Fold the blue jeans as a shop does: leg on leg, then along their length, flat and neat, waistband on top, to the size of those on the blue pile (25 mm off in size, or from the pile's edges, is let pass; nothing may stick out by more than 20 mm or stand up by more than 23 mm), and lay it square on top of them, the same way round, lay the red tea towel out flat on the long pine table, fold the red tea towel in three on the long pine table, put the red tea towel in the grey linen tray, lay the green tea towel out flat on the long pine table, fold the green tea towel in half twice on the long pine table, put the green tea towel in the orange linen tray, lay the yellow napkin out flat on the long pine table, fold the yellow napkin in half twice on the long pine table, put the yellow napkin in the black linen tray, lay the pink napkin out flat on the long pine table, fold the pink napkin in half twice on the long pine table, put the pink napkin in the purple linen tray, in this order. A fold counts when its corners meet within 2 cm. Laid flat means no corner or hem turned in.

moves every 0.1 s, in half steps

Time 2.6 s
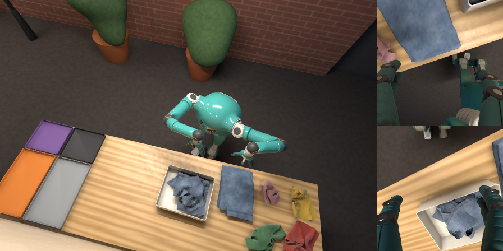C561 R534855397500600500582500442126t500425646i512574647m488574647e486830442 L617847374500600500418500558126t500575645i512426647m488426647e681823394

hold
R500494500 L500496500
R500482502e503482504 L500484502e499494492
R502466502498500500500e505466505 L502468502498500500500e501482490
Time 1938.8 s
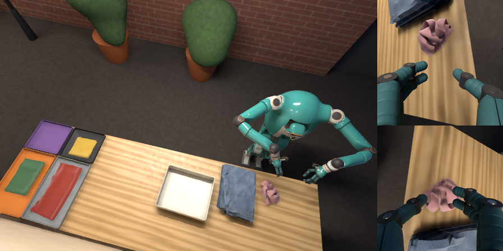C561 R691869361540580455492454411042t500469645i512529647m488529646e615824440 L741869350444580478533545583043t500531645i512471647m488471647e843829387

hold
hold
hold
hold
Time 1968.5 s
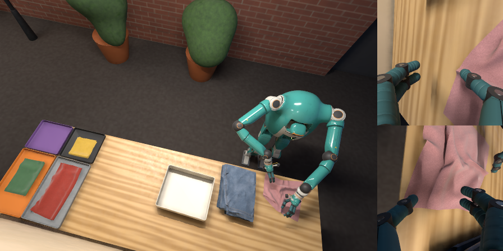C561 R690906360533578446492445417071t500453645i512542647m488541647e619846443 L703899297458572445514565575068t500544646i512459647m488459647e779842381

R499498496500504502500t500504500 L555482530505500497500t500499500i500501500
R501500496t500504500 L567484538505500497500t500487499i500507499m500507499
R501500498500504500500t500503500i500497500m500497500 L574490544505500495500t500497500i500499500m500500499
R501500498i500499500m500500499 L577494547505500495500i500499500m500499500
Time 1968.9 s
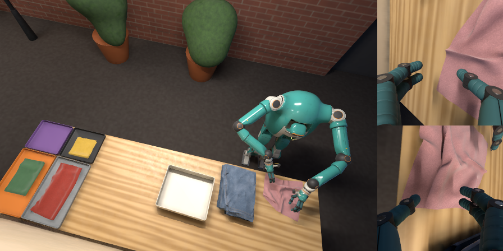C561 R690905359530578445490445417065t500458645i512540647m488540647e620846443 L718896306461575447515562577060t500538646i512462646m488462646e800839377

R500500498502502501500m500501500 L571498549505500495500
R499500496502504501500i500501500m500501500 L563500549505500497500
R501502496 L555504551505500497500i500499500
R501504496500502500500 L554508553505500495500
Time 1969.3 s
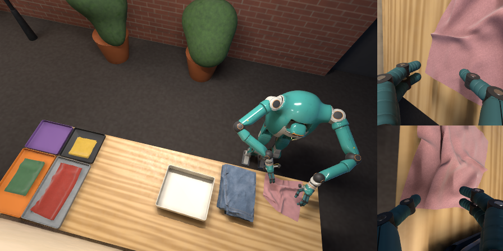C561 R690905358529579446489446416066t500458645i512540647m488541647e620846442 L732896317463578449516559579066t500542646i512460646m488459647e818837378

R501502494500504502500 L552510553505500495500
R502504493 L554512553507500494500
R504504493500502500500 L554518553
R502506493502502500500 L551524551505500497500
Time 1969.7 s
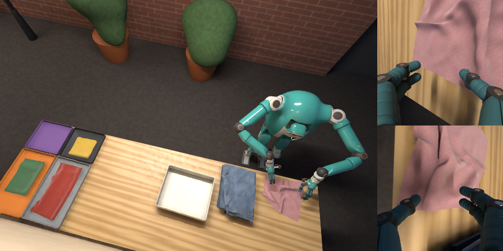C561 R691906357527579445488446416066t500458645i512541647m488541647e622847440 L744899329466581452518556581066t500542646i512459646m488459647e831836381

R500506492502504501500 L547530550505500495500
R500508492 L542532546505500495500
R501512496500502500500 L532536538
R500514498 L523538525
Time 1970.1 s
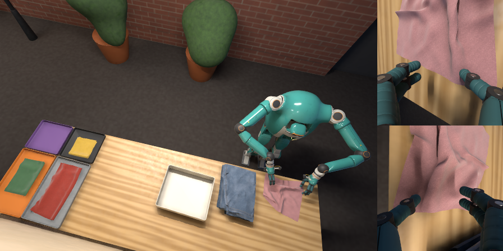C561 R691908356526580445486447416066t500458645i512541647m488541647e623848439 L752906338468583454520554582066t500542646i512459646m488459647e839838386

R500512498 L512532516
R500510498 L508524508
R500506498 L503514503
hold
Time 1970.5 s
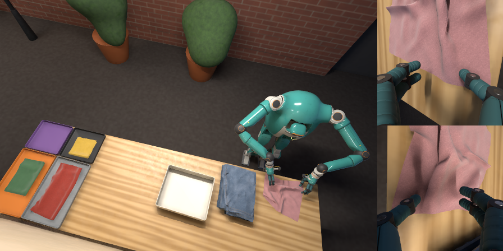C561 R691910355526580445486447416066t500458645i512541647m488541647e623849439 L753910339468583454520553582065t500541646i512459646m488459647e841841387

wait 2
R500502500
R500504500 Lt500502500
R500506500 L500504500
hold
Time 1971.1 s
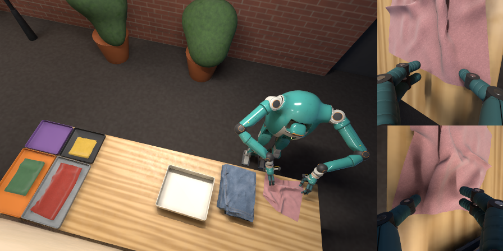C561 R691910355526580445486447416065t500459645i512541647m488541647e623849439 L753910339468583454520553582065t500541645i512459646m488459647e840841387

R502506500
Rt500499500 Lt500503500
R500504500
Rt500497500 Lt500504500
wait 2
Rt500496501 Lt500505501
R501504504 L500504502
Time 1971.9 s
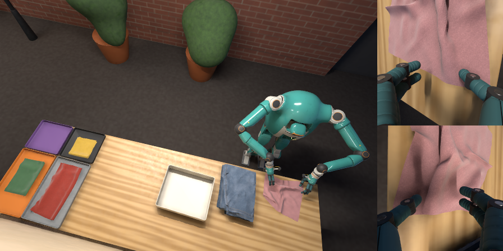C561 R691910355526580445486447416064t500460645i512541647m488541647e624850439 L753910339468583454520553582065t500541645i512459646m488459647e840841387

R502504508t500496501 L504504507
R503504512t500495501 L507504513
R501504514t500494501 L512504514t500506500
R502504516t500493500 L512504514t500507500
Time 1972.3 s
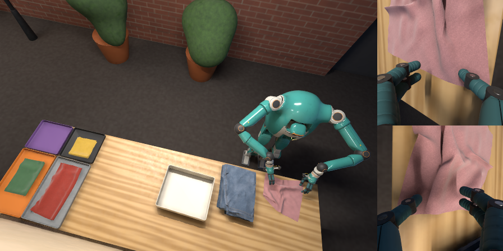C561 R691910357526579445486447416063t500460646i512541647m488541647e623850440 L754910341468583454520553582064t500540646i512459646m488459647e842841388

R502504516 L510504514
R504504516t500493500 L510504514t500507500
R502504516t500493500 L512506514t500507500
R502504516t500493500 L512506514
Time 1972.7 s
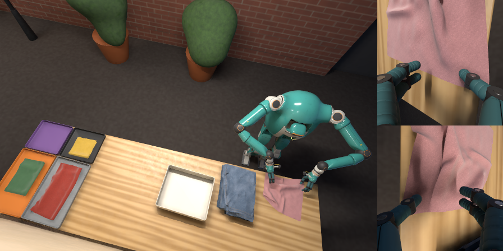C561 R692910360526579445486447416064t500459645i512541647m488541647e622850442 L756910344468583454520553582065t500541645i512459646m488459647e844840389

R501504514500500502500t500492500 L511504512
R503504512 L508504508t500508500
L505504505
R499506504
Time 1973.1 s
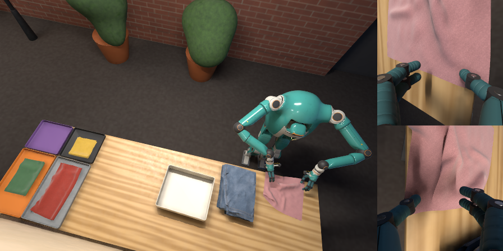C561 R692910362525580445487447416066t500458645i512541647m488541647e622850442 L757910346468583454520554582066t500542645i512459646m488459647e846840390

hold
hold
R500498502 L502498501t500507501
R500492502500500500500 L502490501
R501484506496500499500 L503482503499500502500
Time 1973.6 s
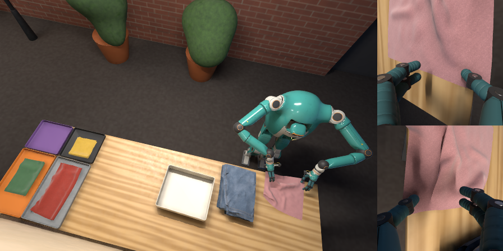C561 R692909363526580445487447416070t500454646i512541647m488541647e621850442 L758909346468583454520553582070t500547646i512459646m488459647e846840390

R502480510494500499500t500499500 L502478510495502505500t500501500
R505482521492500502500t500504500 L506484525494504508500t500495500
R508488533490500502500t500505500 L507490537492506510500t500494499
R509496537488500501500t500505500 L508496541490506511500
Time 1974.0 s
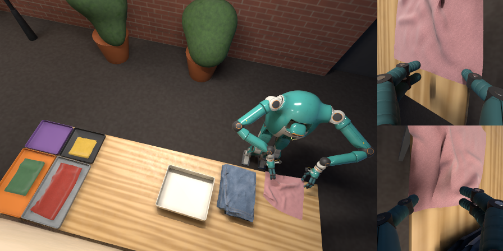C561 R693905367525576441487442420069t500455646i512541647m488541647e619850446 L759905351462579451519558579069t500545646i512459646m488459647e851839394

R507502537488500501500 L510500541490504509500
R507510537490500502500 L511510538492504508500t500499500
R508514533490500502500 L514514534492506510500
R508516527492500502500 L511514528494506508500
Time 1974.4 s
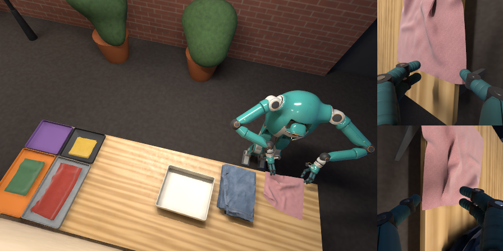C561 R695907374524572435488435425066t500458646i512541647m488541647e618855452 L761906359455572448517564574066t500542645i512459646m488459647e858842401

R507512521494500501500 L507510521495502505500
L503506512
hold
hold
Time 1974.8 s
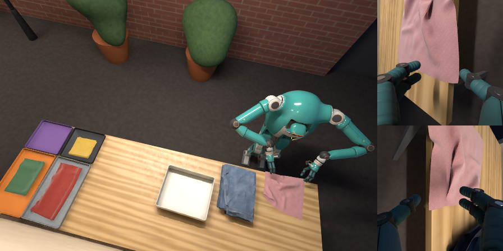C561 R696908377524570433488433426066t500458646i512541647m488541647e618858455 L762907362453570446517567573066t500542645i512459646m488459647e860844403

hold
hold
L500502500
L500504498
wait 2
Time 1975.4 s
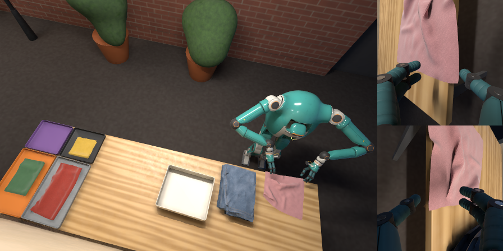C561 R696908377524570433488433426066t500458646i512541647m488541647e618858455 L762908362453570447517567573066t500542645i512459646m488459647e860844403

hold
R499498494502500500500
R496496484506500499500
R493490473510500498500
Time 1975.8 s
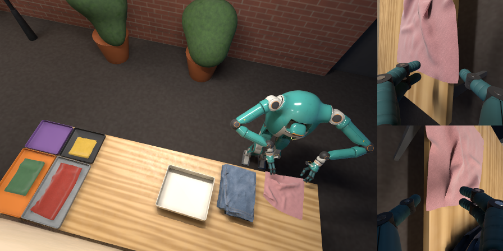C561 R695907375524572435488436425066t500458646i512541647m488541647e618856453 L762908362453570447517567573066t500542645i512459646m488459647e860844403

R492488465512500497500
R491492463512500497500
R489498462512500499500
R489500462510500500500
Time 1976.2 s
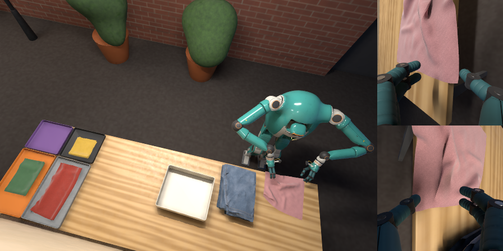C561 R693906367525577441487442419066t500458646i512541647m488541647e619851447 L762908362453570447517566573066t500542645i512459646m488459647e860844403

R491502461510500498500
R492508465508500498500
R493512469506500499500
R495516479
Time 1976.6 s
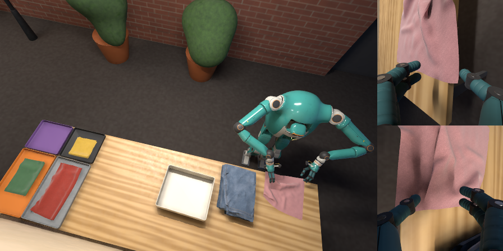C561 R692908359526579445486447416066t500458646i512541647m488541647e621849441 L762908362453570447517566573066t500542645i512459646m488459647e860844403

R497518488
R499514496
hold
hold
L500500500
R500504500
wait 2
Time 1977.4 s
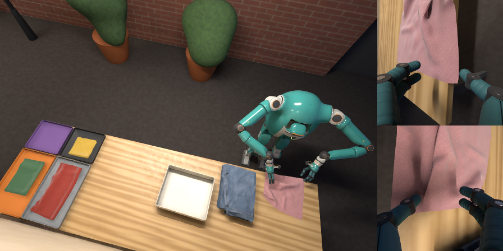C561 R691910359526580445486447416064t500459645i512541647m488541647e622850441 L762908362453570447517566573066t500542645i512459646m488459647e860844403

R501506498
Rt500498500
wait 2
R500504500t500497501
R501504504
R501506506
